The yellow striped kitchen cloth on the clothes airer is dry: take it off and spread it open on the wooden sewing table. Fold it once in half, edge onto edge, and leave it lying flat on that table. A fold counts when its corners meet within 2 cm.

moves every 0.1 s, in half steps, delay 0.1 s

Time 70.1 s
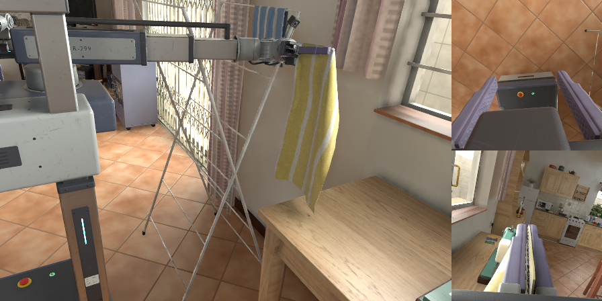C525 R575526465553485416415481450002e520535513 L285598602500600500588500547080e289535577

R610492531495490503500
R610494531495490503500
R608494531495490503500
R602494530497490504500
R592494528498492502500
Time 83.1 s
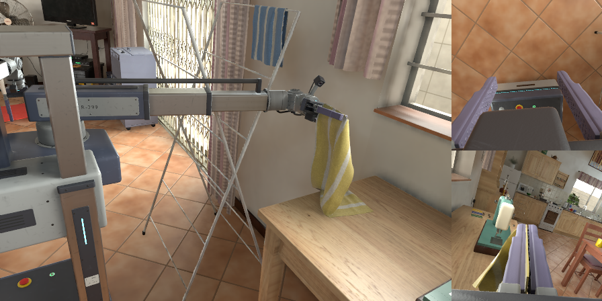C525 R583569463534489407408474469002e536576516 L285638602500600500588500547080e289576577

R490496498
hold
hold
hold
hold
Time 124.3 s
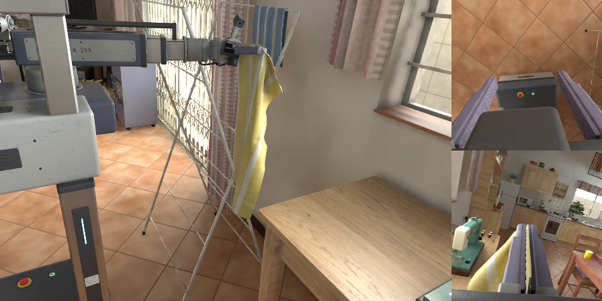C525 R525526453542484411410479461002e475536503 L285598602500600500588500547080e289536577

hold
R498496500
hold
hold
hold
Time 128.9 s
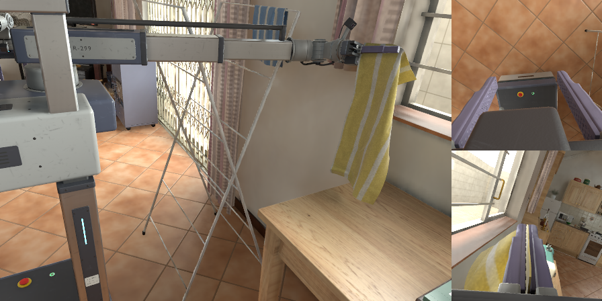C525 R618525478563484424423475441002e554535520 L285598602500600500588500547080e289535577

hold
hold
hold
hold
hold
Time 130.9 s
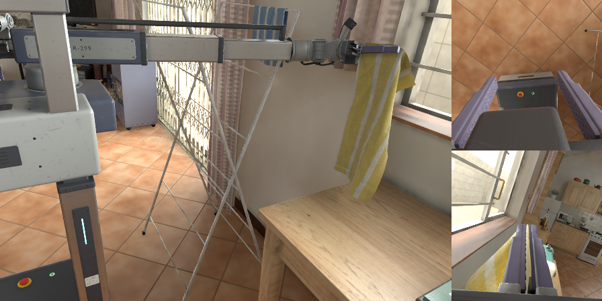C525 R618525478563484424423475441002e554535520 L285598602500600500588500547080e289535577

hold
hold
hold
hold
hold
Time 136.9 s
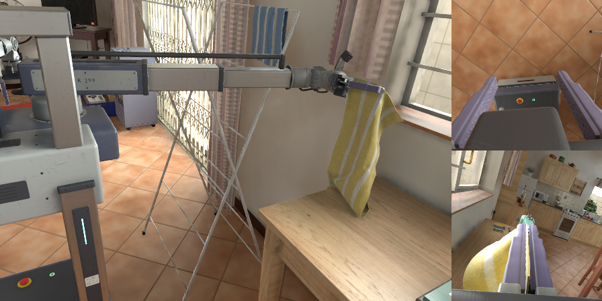C525 R606551469543490410412474461002e554556520 L285619602500600500588500547080e289556577

R454494486500514500500
R475496494
R488496498
hold
hold
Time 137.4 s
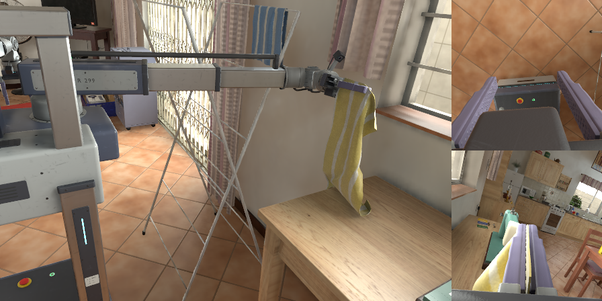C525 R599551467536490407409474468002e551556519 L285619602500600500588500547080e289556577

hold
hold
hold
hold
hold
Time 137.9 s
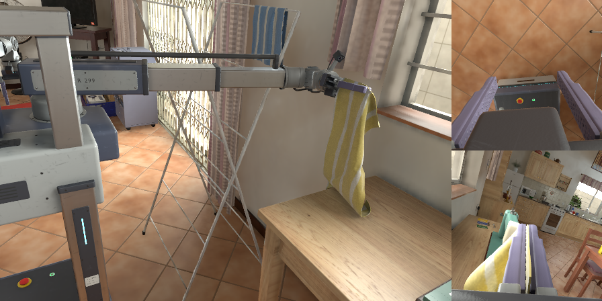C525 R599551467536490407409474468002e551556519 L285619602500600500588500547080e289556577

R498500500 L498504500
R498512500e502518500 L498516500e500518500
R498530500e502534500 L498534500e500534500
R498546500e502546500 L498550502e500546500
R498554500e502550500 L498560502e500550500
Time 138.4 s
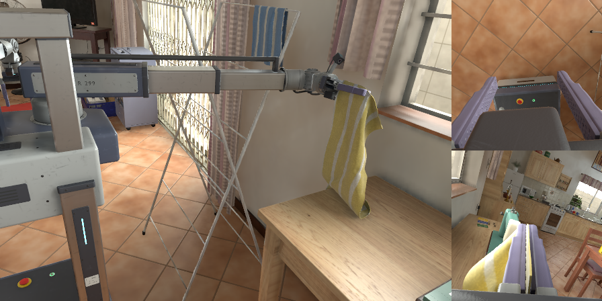C525 R599555466536490407409474468002e552562519 L285623602500600500588500547080e289562577

R498554500e502550500 L498560500e500550500
R496552499e502548500 L498560500e500548500
R496542499e502548500 L498552500e500548500
R498526500e502538500 L498538500e500538500
hold
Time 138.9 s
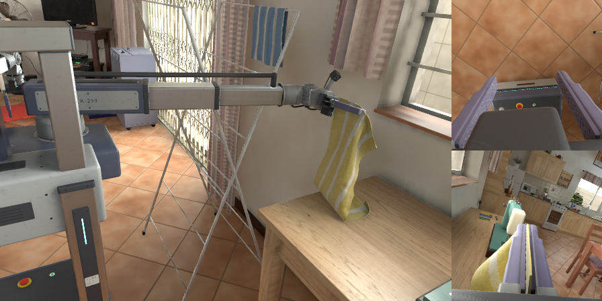C525 R599568466536490407409474468002e551574519 L285636602500600500588500547080e289574577

R498496500
hold
hold
hold
hold
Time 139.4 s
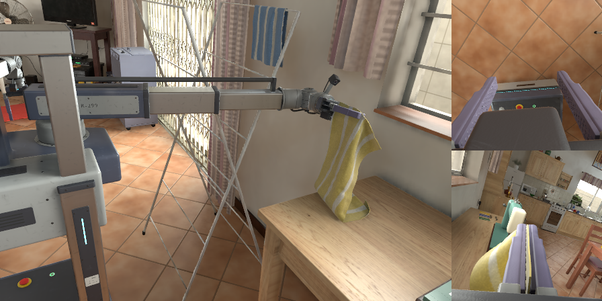C525 R599568466536490407409474468002e552574519 L285637602500600500588500547080e289574577

hold
R480496497500502500500
R459496493
R433494486
R420494484500502498500
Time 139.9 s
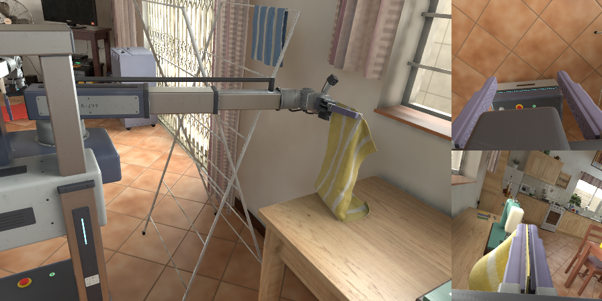C525 R594568465535490407409474469002e545574518 L285637602500600500588500547080e289574577

R424496485
R441496488
R467496492500502500500
hold
hold
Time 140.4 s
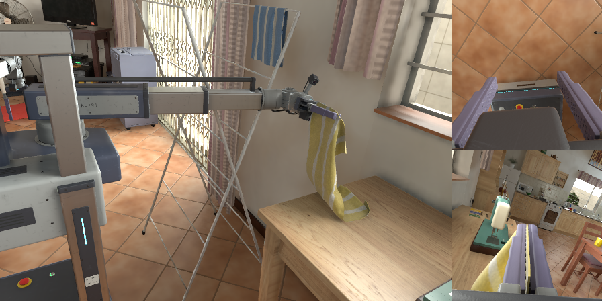C525 R580568462534490407408474469002e534574515 L285637602500600500588500547080e289574577

hold
hold
hold
hold
hold
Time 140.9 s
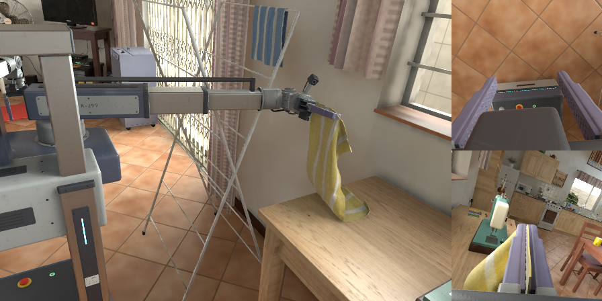C525 R580568462534490406408474470002e534574516 L285637602500600500588500547080e289574577

hold
hold
hold
hold
hold
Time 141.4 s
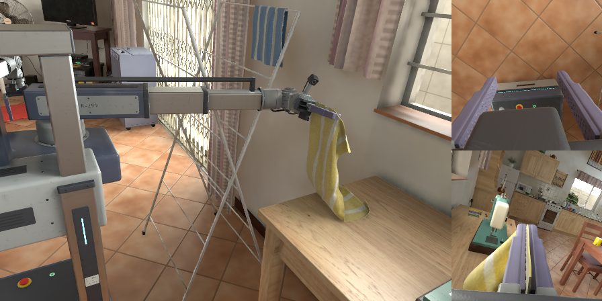C525 R580568462534490406408474470002e534574516 L285637602500600500588500547080e289574577

hold
hold
hold
hold
hold
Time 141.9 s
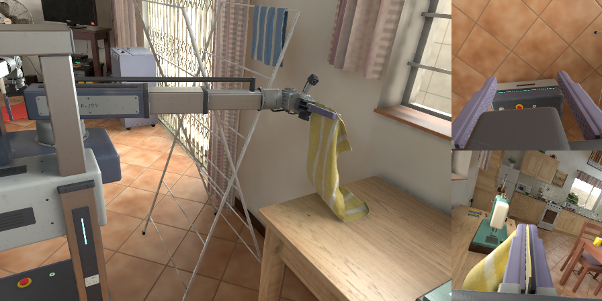C525 R580568462534490406408474470002e534574516 L285637602500600500588500547080e289574577

hold
hold
hold
hold
hold
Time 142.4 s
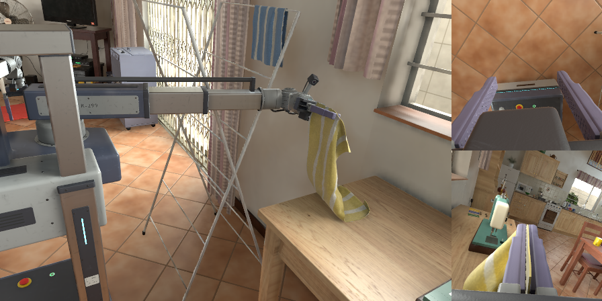C525 R580568462534490406408474470002e534574516 L285637602500600500588500547080e289574577

hold
hold
hold
hold
hold
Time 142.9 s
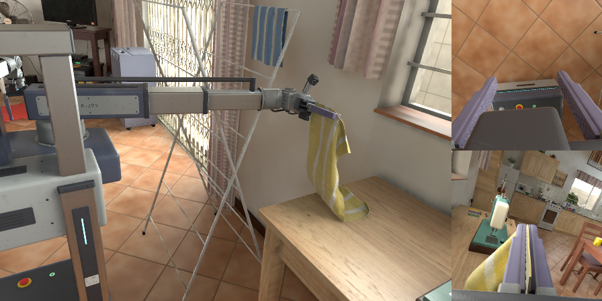C525 R580568462534490406408474470002e534574516 L285637602500600500588500547080e289574577

hold
hold
hold
hold
hold
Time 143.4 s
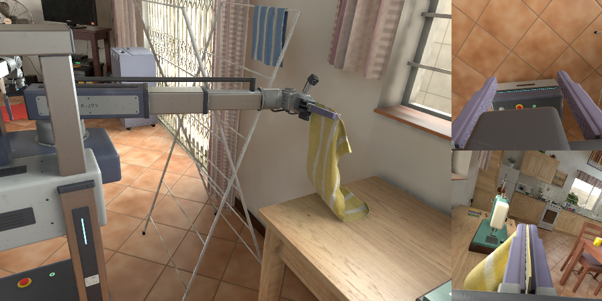C525 R580568462534490406408474470002e534574516 L285637602500600500588500547080e289574577

hold
hold
hold
hold
hold
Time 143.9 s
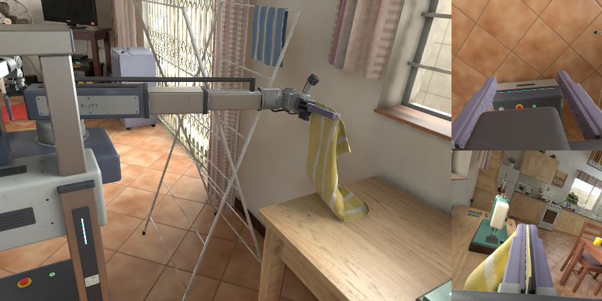C525 R580568462534490406408474470002e534574516 L285637602500600500588500547080e289574577

hold
hold
hold
hold
hold
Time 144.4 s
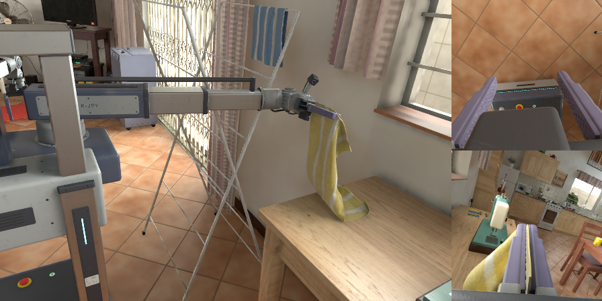C525 R580568462534490406408474470002e534574516 L285637602500600500588500547080e289574577

hold
hold
hold
hold
hold
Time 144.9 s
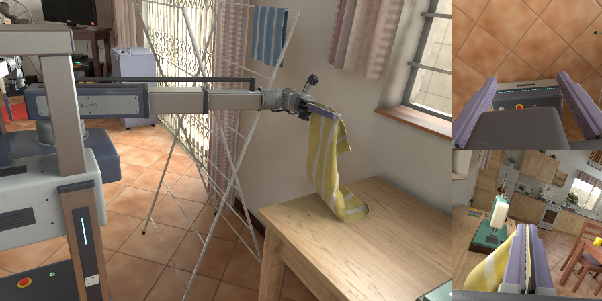C525 R580568462534490406408474470002e534574516 L285637602500600500588500547080e289574577

hold
hold
hold
hold
hold
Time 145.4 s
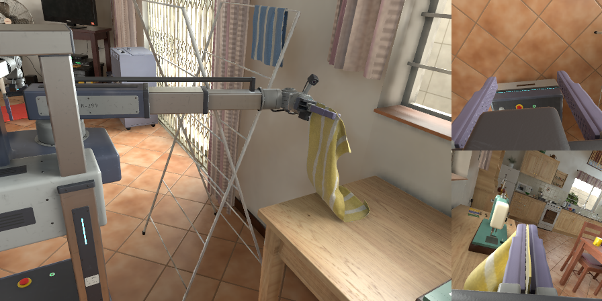C525 R580568462534490406408474470002e534574516 L285637602500600500588500547080e289574577

hold
hold
R488498498501500496500
R476498496503500492500
R463498491504502489500
R455500490507502485500
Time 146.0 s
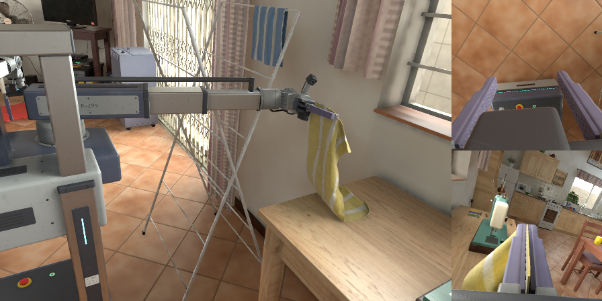C525 R578568462534490406408478469002e531574515 L285637602500600500588500547080e289574577

R449500489507502483500
R447502489507502483500
R447502489507504483500
R451502489507504483500
R459500491507502485500
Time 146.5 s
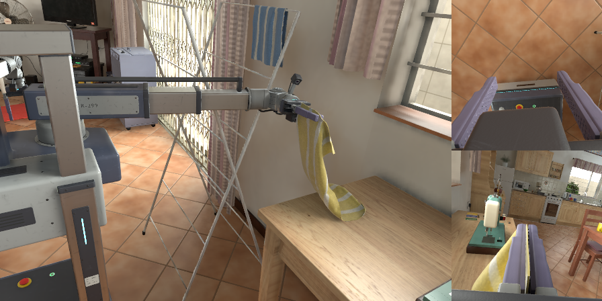C525 R566569459530491405405492470002e521574513 L285637602500600500588500547080e289574577

R469500493504502489500
R481498495
R490496498501502496500
R496496499500500498500
hold
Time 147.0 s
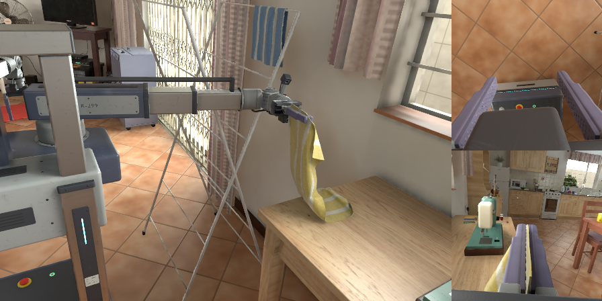C525 R561570458529492404404500471002e518574512 L285637602500600500588500547080e289574577

hold
hold
hold
hold
hold
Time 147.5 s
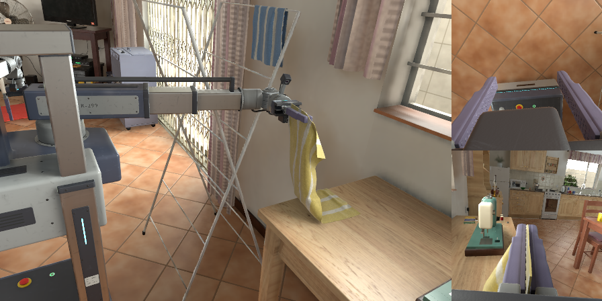C525 R561570458529492405404500471002e518574512 L285637602500600500588500547080e289574577

hold
hold
hold
hold
hold
